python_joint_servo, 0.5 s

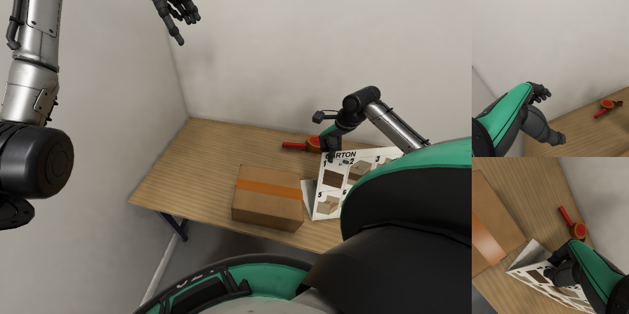R joints -22 56 30 114 53 -101 17, 289 -481 1047, -51 2 -86, 82 -27 -50, 0, tips 15 40 124, 21 51 125, 4 52 125, -13 52 121, -26 51 109. L joints 81 -6 -23 56 57 -78 6, 587 -116 1392, -6 -50 -86, -74 60 -29, 85, tips 15 3 124, 21 -97 125, 4 -97 125, -12 -97 122, -27 -96 106. Torso joints 419. Base. Camera 75 -31 1476, 61 -26 -75, -39 -92 0
right.servo_j([-0.384, 0.982, 0.525, 1.993, 0.930, -1.762, 0.289])
right.gripper.move(0.000)
right.move_thumb(0.015, 0.040, 0.124)
right.move_index(0.021, 0.051, 0.125)
right.move_middle(0.004, 0.052, 0.125)
right.move_ring(-0.013, 0.052, 0.121)
right.move_little(-0.026, 0.051, 0.109)
left.servo_j([1.415, -0.111, -0.409, 0.978, 0.996, -1.364, 0.098])
left.gripper.move(0.085)
left.move_thumb(0.015, 0.003, 0.124)
left.move_index(0.021, -0.097, 0.125)
left.move_middle(0.004, -0.097, 0.125)
left.move_ring(-0.012, -0.097, 0.122)
left.move_little(-0.027, -0.096, 0.106)
torso.move(0.419)
base.move(0.000, 0.000, 0.000)

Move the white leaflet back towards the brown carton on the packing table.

right.servo_j([-0.379, 0.984, 0.513, 1.989, 0.923, -1.758, 0.296])
right.move_thumb(0.022, 0.081, 0.099)
right.move_index(0.018, 0.025, 0.111)
right.move_middle(0.004, 0.047, 0.122)
right.move_ring(-0.012, 0.047, 0.119)
right.move_little(-0.026, 0.048, 0.108)
left.servo_j([1.414, -0.110, -0.409, 0.980, 0.996, -1.365, 0.099])
left.move_little(-0.028, -0.098, 0.106)
